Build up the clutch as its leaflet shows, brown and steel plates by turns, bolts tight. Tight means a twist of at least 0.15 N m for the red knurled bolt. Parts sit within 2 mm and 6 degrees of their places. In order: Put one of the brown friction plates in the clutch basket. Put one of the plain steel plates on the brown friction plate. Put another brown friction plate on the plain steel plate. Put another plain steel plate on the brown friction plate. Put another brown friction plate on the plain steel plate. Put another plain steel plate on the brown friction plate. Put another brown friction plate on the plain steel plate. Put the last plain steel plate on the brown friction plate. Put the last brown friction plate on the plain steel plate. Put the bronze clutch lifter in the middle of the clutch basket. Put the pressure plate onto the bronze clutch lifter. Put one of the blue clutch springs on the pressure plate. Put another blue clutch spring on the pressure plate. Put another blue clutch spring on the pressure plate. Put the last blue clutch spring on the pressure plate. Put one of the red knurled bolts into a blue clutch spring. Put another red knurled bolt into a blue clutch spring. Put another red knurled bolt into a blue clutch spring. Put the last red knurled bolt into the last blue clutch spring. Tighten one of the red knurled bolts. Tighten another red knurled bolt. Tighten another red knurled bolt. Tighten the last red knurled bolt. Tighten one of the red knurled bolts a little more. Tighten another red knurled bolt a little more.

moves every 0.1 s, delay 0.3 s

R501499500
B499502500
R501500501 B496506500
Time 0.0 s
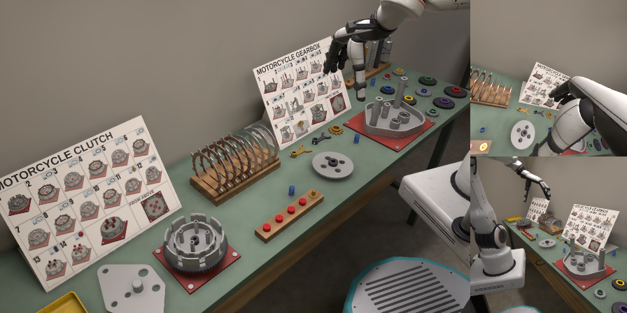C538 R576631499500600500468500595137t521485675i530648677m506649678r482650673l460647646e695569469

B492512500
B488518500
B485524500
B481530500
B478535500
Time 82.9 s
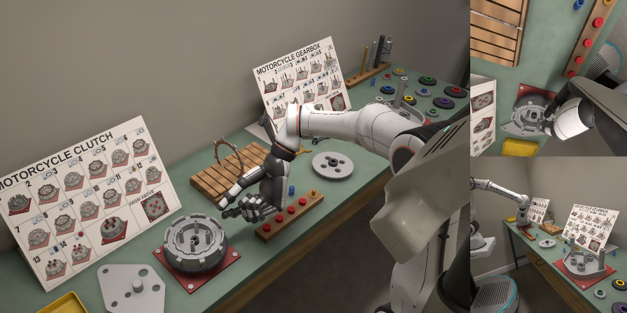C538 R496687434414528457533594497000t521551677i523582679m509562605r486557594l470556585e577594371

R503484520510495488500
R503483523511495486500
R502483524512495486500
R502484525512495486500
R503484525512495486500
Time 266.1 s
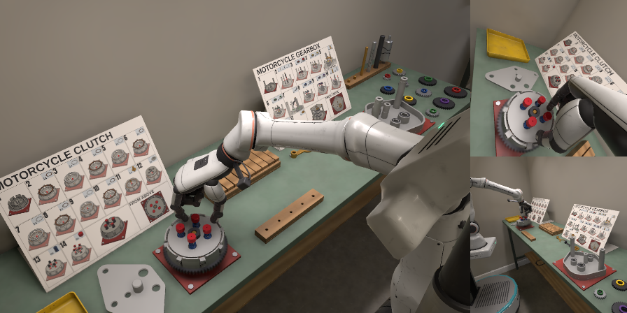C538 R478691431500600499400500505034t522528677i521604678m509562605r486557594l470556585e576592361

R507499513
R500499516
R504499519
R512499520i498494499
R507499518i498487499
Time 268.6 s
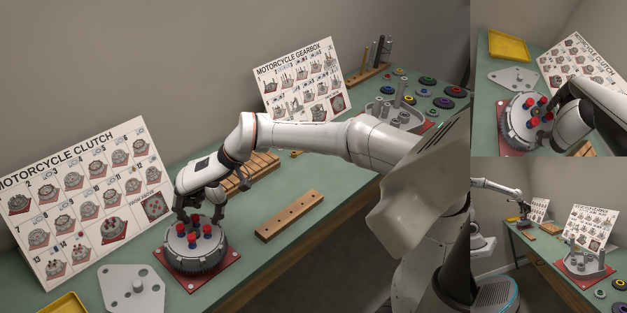C538 R480691427500600500400500506034t522528677i521604678m509562605r486557594l470556585e578591358

R501500516
R506500518i498497500
R513500518i498493500
R508500517i499488499
R495500512i501484499
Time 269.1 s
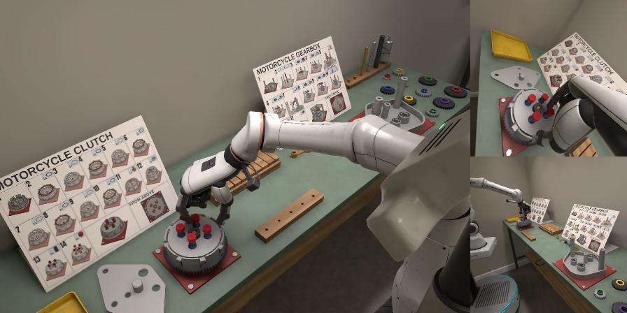C538 R483691432500600499400500505039t522528677i522614679m509562605r486557594l470556585e577592360

R485500496
R482499480i501500500
R493499473i500503500
R507499475i500503500
R514498489
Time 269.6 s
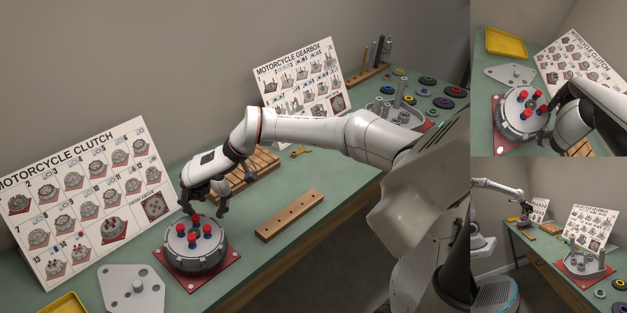C538 R479691433500600499400500505033t522528677i521602678m509562605r486557594l470556585e575592362

R514498503
R506499513
R500499517
R506499519i498497500
R513499518i498493500
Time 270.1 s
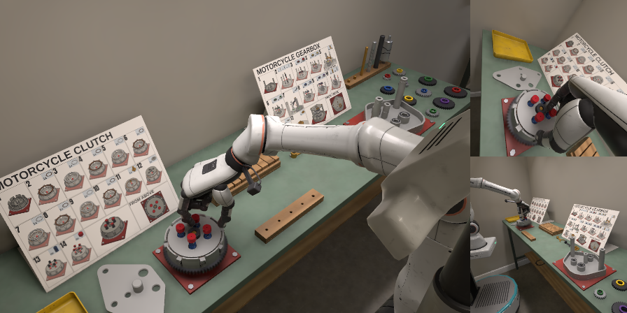C538 R483691428499600499400499505035t522528677i523607678m509562605r486557594l470556585e579591358

R506500516i499488499
R493501512i501484499
R483501498i501491499
R481500482i500499500
R492499473i500503500
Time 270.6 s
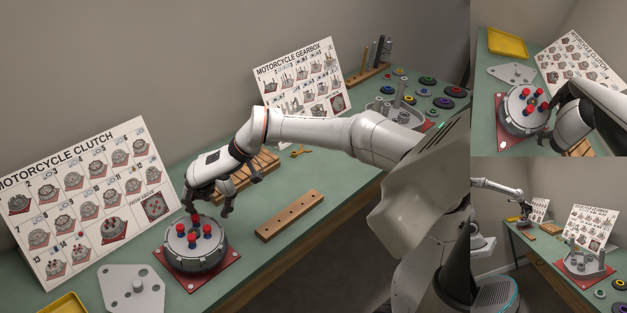C538 R484691436500600499400500505035t522528677i521605678m509562605r486557594l470556585e577592361

R506498475
R515498488i500502500
R516498503i500501500
R509499512
R502499516
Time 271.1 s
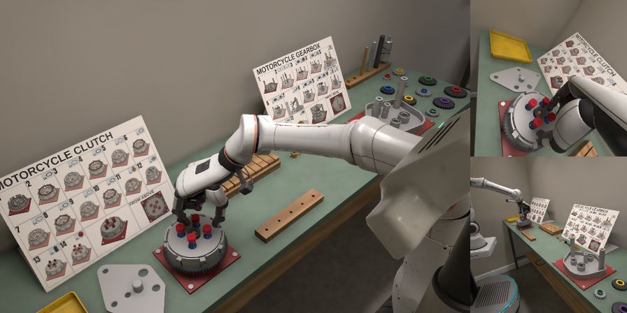C538 R481691427500600500400500506034t522528677i521604678m509562605r486557594l470556585e579591357

R506500518
R513501519i498495499
R507500520i498489499
R494500515i499483499
R484500497i500488499
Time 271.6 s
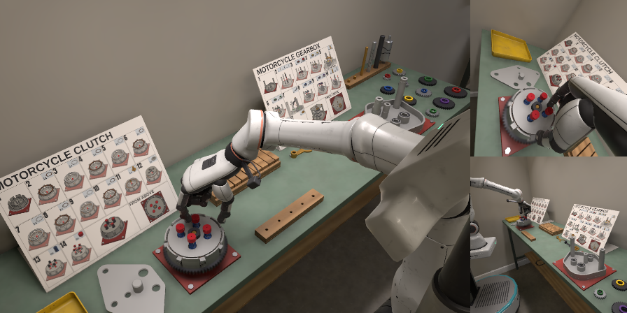C538 R483691432499600499400500504040t522528677i522616679m509562605r486557594l470556585e577591360

R481499481i500499500
R488498482i501503500
hold
Ri500502500
hold
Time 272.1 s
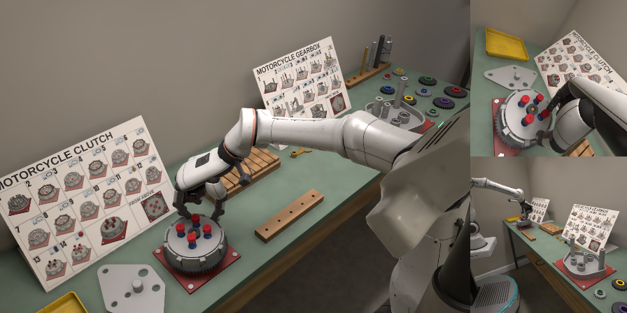C538 R478691432500600499400500505033t522528677i521602678m509562605r486557594l470556585e575592362

R501498500
R501488498
R502480493
R500483475
R498492458
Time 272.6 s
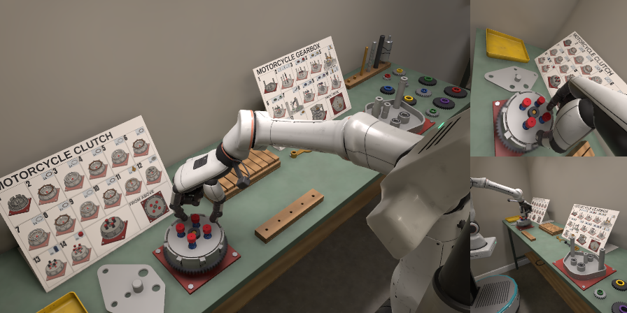C538 R478690431500600499400500505034t522528677i522604678m509562605r486557594l470556585e575592361

R499505461
R501513474
R502515488
R502510495
R506505490
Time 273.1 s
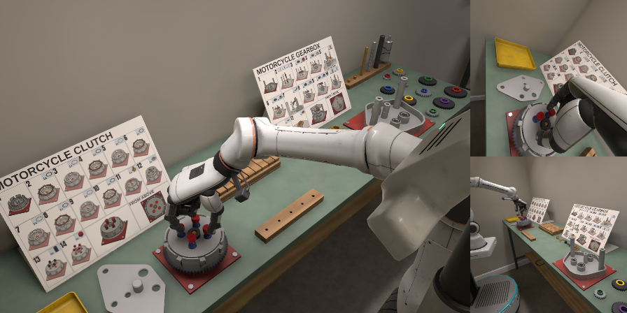C538 R477688415500600500400500506034t522528677i522604678m509562605r486557594l470556585e583591352

R511501483
R515499490
R514500503
R507501513
R501501516
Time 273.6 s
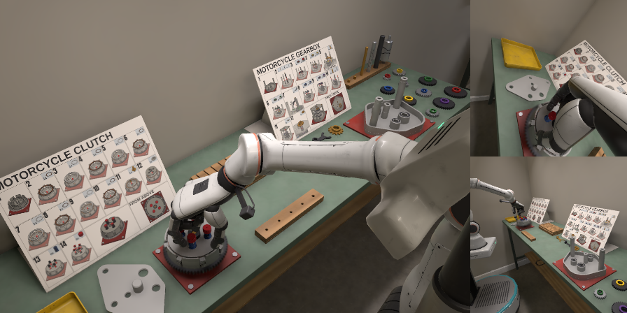C538 R480691410500600500400500506034t522528677i522604678m509562605r486557594l470556585e586591350

R506501518i498497500
R513501519i498493500
R507502518i498487499
R496502514i500482499
R485501498i501487499
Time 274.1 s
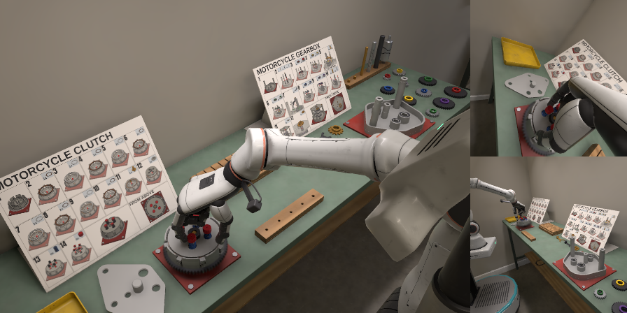C538 R483691416499600499400499505041t522528677i521618679m509562605r486557594l470556585e585591350

R481499482i501499500
R493499474i500504500
R509499476i500504500
R517498489
R516499503
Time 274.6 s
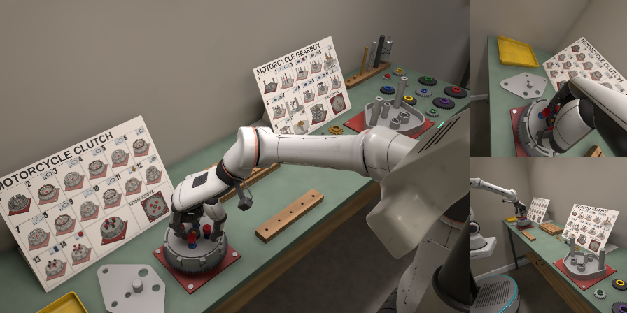C538 R478691414501600499400501505033t522528677i521602678m509562605r486557594l470556585e583591352

R507500513
R500500517i499494500
R505499519i498493499
R512499519i498489499
R506500518i499483498
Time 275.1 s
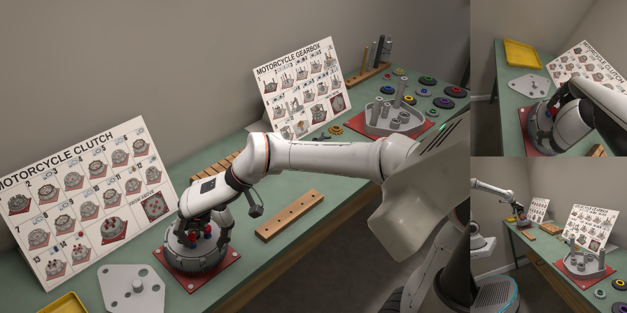C538 R483691412499600499400499504037t522528677i523611679m509562605r486557594l470556585e587591348

R494500513i501479498
R483499497i501487499
R480499481i500501501
R492498474i500506501
R507498475i501506500
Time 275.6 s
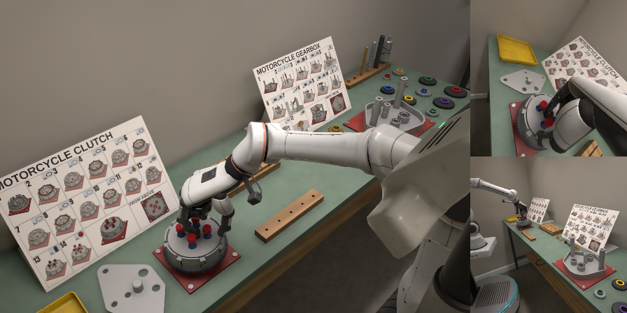C538 R481691419500600499400500505031t522528677i521598677m509562605r486557594l470556585e582591353

R515498489i500503500
R515500503
R507501512
R501501516
R506501518i498495500
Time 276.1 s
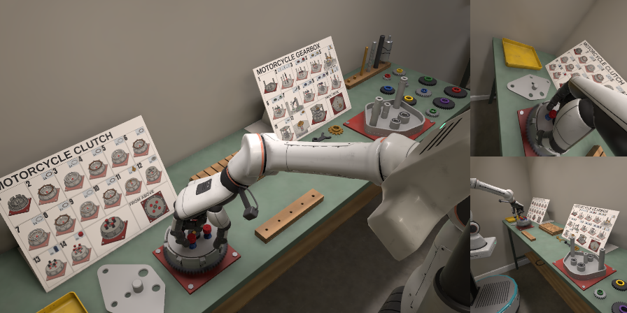C538 R482690411499600500400499505035t522528677i522607678m509562605r486557594l470556585e587591348

R513501517i498491499
R507501516i499486499
R495501512i501482498
R485501497i501487499
R484501482i501500500
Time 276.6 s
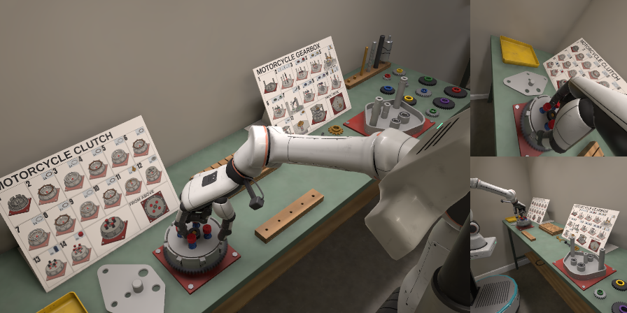C538 R484691419499600499400499505037t522528677i520609678m509562605r486557594l470556585e584591351

R495500475i500504501
R508500475i501504500
R515499489i500502500
R514499503
R506500512
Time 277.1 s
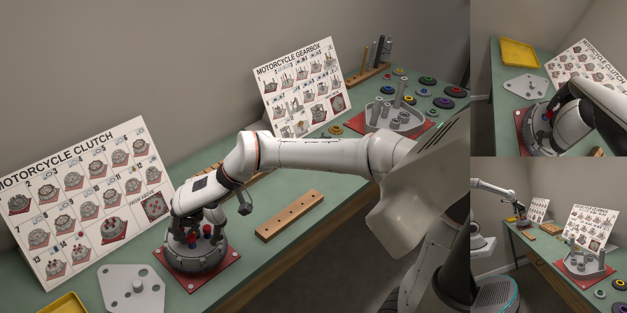C538 R480691411500600500400500506034t522528677i521604678m509562605r486557594l470556585e586591350

R500500516i499496500
R506500519i498494499
R513499520i498491499
R507500520i498484499
R494500515i500479499
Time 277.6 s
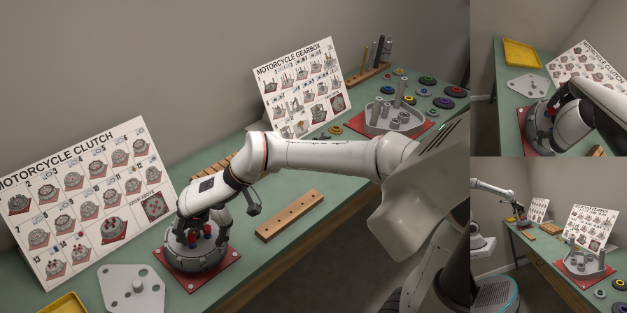C538 R483691414499600499400499504040t522528677i523617679m509562605r486557594l470556585e585591350

R482499497i501489499
R479499483i501501500
R487499485i500505500
R496499494
hold
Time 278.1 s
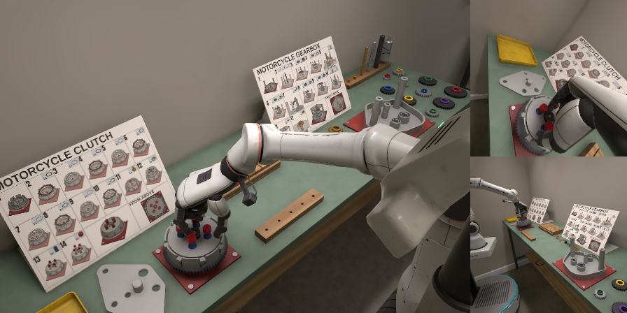C538 R478691417500600499400500505032t522528677i521600678m509562605r486557594l470556585e582591354

hold
R506500489
R512500480
R515499488
R514499503
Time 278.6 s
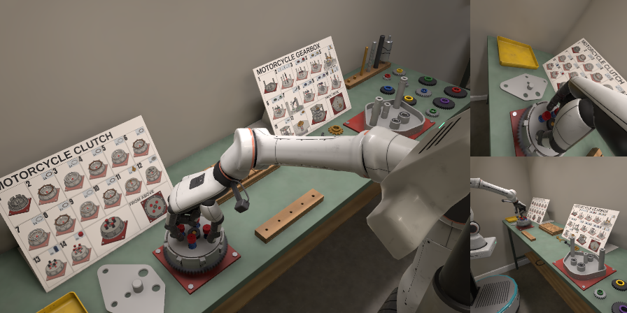C538 R478691414500600499400500505034t522528677i521604678m509562605r486557594l470556585e583591352

R507500512
R502500516
R507499517i499495500
R514499516i499491500
R507499516i499486499
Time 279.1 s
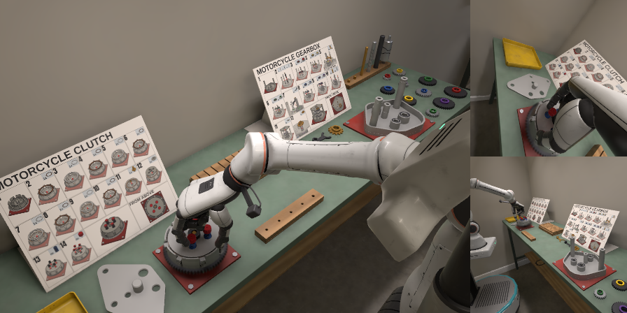C538 R481691413499600499400499505038t522528677i522611678m509562605r486557594l470556585e585591350

R495500513i501481499
R484500497i502486498
R481499481i501499500
R492499473i500504500
R506499474i500504501
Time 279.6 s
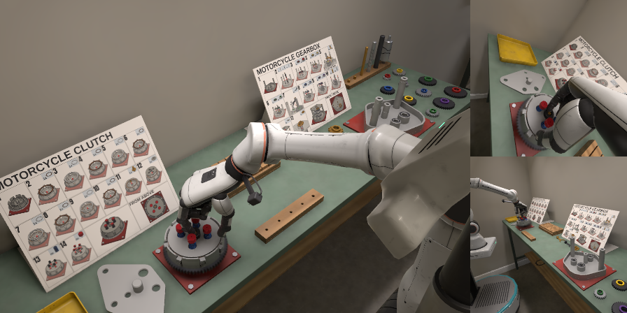C538 R482691420500600499400500506033t522528677i521601678m509562605r486557594l470556585e583591352

R514498489
R514498504i500501500
R507499513
R501499516
R506499518
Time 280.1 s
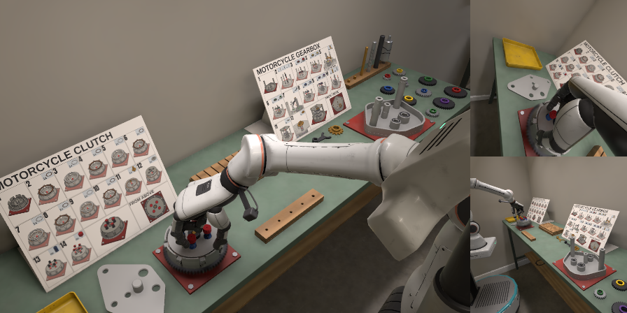C538 R482691411500600500400500505035t522528677i522606679m509562605r486557594l470556585e587591348

R514500519i498493499
R507500518i498487499
R494501514i500481499
R483501497i501486499
R481501481i500499500
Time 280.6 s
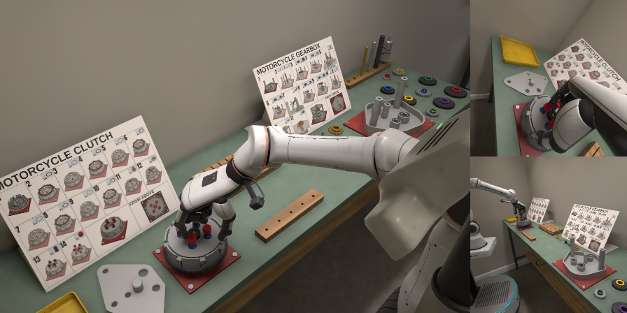C538 R484690419499600499400499505037t522528677i520611678m509562605r486557594l470556585e584591351

R493501473i500504500
R507500474
R514498489
R514498504
R507499513
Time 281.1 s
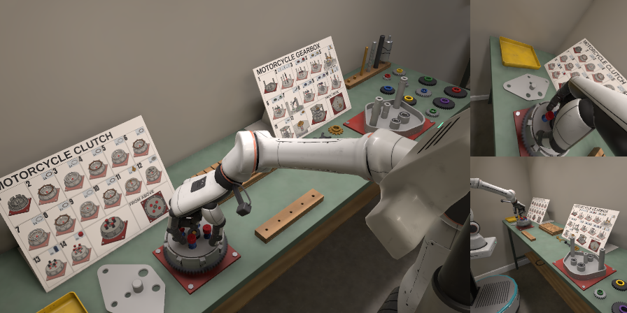C538 R479691411500600500400500506034t522528677i521604678m509562605r486557594l470556585e586591350

R501500516
R506500518
R513500518i498494500
R507500517i498487499
R495500513i500481499
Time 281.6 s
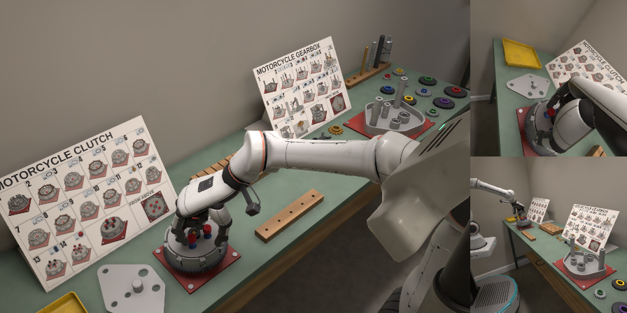C538 R482691414500600499400500504039t522528677i522615679m509562605r486557594l470556585e585591350

R484500498i501486499
R481500483i501499500
R492499475i501503500
R506499476i500504500
R514498490
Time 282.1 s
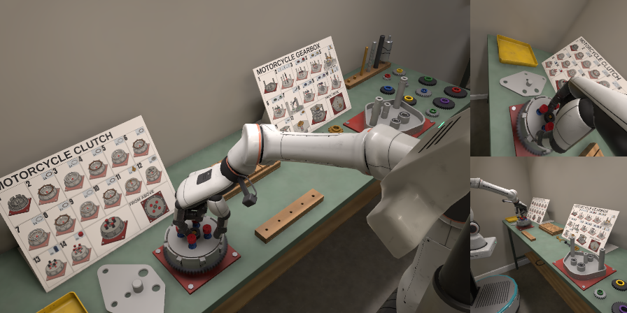C538 R478691416500600499400500505032t522528677i521601678m509562605r486557594l470556585e582591353

R515499503
R508499512
R502500516
R507500518i499494500
R514501517i499490499
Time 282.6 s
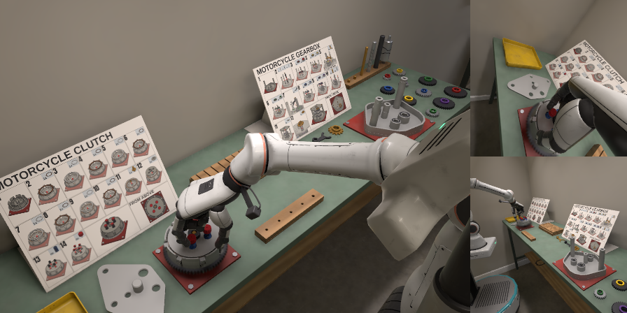C538 R482691411499600499400499505037t522528677i523609678m509562605r486557594l470556585e587591349

R507501516i499485499
R495501512i501480498
R484500496i501486499
R481498480i500499500
R492497473i500504501
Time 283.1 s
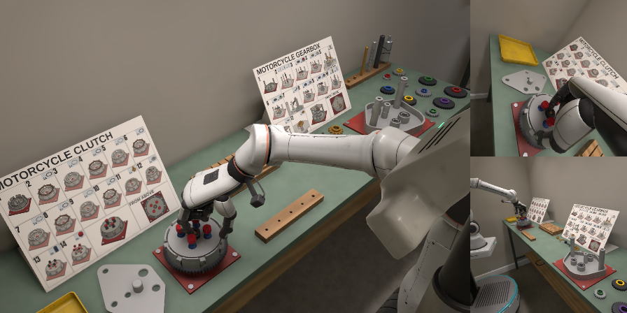C538 R483691420500600499400500505033t522528677i521602678m509562605r486557594l470556585e583591353

R507498474i501504500
R515498489
R515500503
R507502512
R501502516
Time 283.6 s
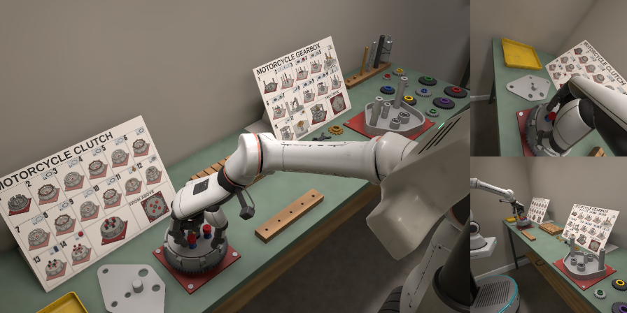C538 R481690410500600500400500506034t522528677i522604678m509562605r486557594l470556585e587591348

R505502519i498497500
R512502520
R507502519i498488500
R496501515i499481499
R485500497i501484499
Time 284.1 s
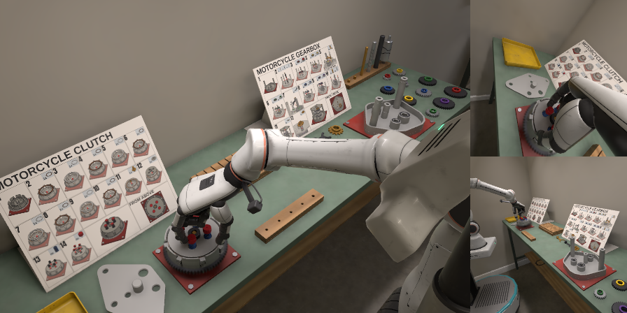C538 R483691416499600499400499504041t522528677i521619679m509562605r486557594l470556585e585591350

R481500481i500497499
R488499483i501503500
R497499493
Ri500503500
hold
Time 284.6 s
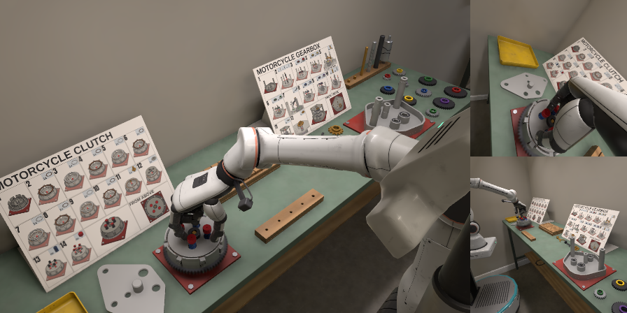C538 R478691415500600499400500506033t522528677i521601678m509562605r486557594l470556585e583591353

R502499498
R506499489
R511499483
R514498491
R514498504
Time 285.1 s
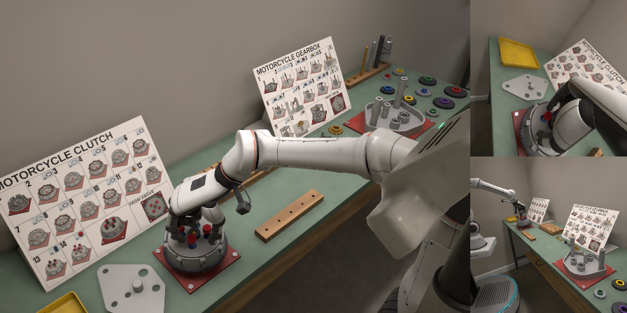C538 R478691412500600499400500505034t522528677i522605678m509562605r486557594l470556585e584591351

R507499513
R500500517
R504501520i498496500
R511501519i498493500
R506501517i498486499
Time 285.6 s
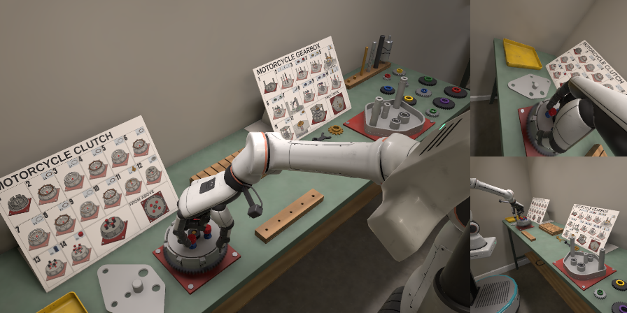C538 R482691412499600499400499504037t522528677i523610678m509562605r486557594l470556585e586591349

R495500512i500482499
R485499497i501487498
R483499481i501499500
R494499474i501504500
R507499474
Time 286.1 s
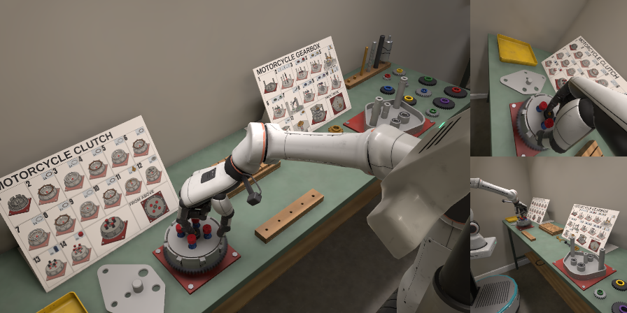C538 R481691419500600499400500505032t522528677i521600678m509562605r486557594l470556585e582591353

R515498488i500502500
R515498503
R506499513
R500500517i499498500
R505500520
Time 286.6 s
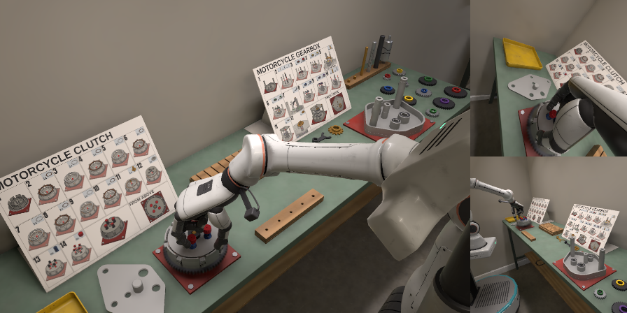C538 R483690410500600500400500505035t522528677i522606678m509562605r486557594l470556585e588591348

R513500520501501500500i498494500
R507500519i498486499
R496501514i499480498
R485500497i500484498
R481499481i500498500
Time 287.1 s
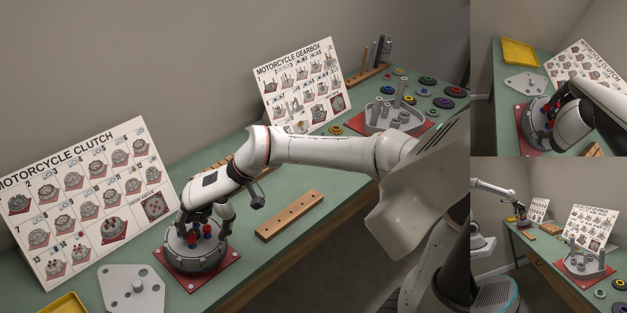C538 R484690418499600500400499505038t522528677i521613679m509562605r486557594l470556585e584591351

R491499474i501503501
R505500475i501503501
R514499489
R514499503i500501500
R506499512
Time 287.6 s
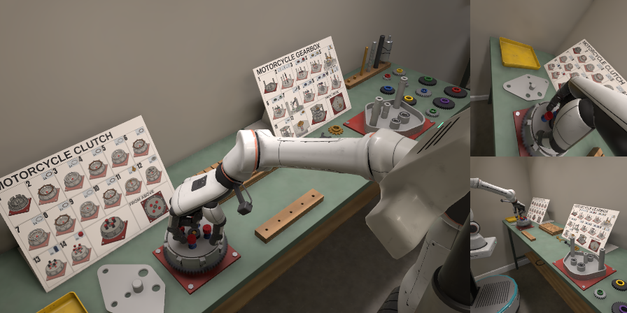C538 R479691411500600500400500505033t522528677i522603678m509562605r486557594l470556585e586591350

R500500516
R505500519
R511501521
R505501525i496495499
R494502525i494488498
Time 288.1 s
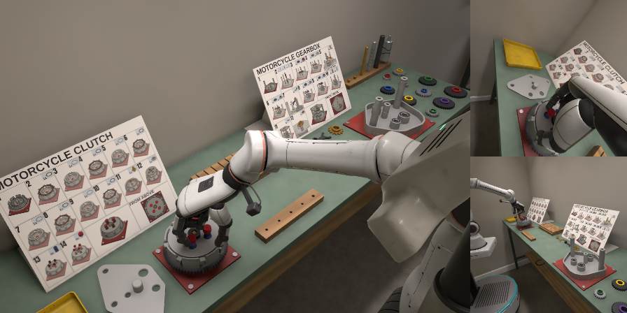C538 R482691412499600498400499504035t522528677i525606679m509562605r486557594l470556585e586591350

R486501506i496482498
R483500482i499495499
R492498473i500501500
R506499476i500503501
R514499490
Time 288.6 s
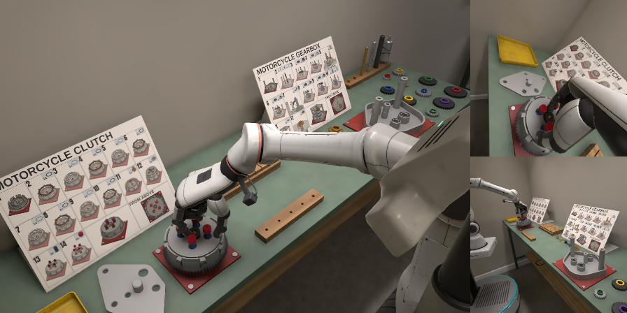C538 R478691417500600499400500505033t522528677i521601677m509562605r486557594l470556585e582591353

R515499503
R507500512
R500500516
R505500518i499495499
R513499517i498493499
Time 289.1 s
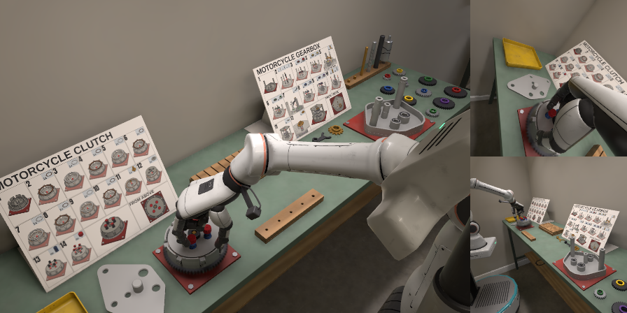C538 R482691411499600499400499505036t522528677i523608679m509562605r486557594l470556585e587591349

R506499516i499488498
R493500514i500482498
R484500498i501487498
R483499482i500498500
R496499474i500503501
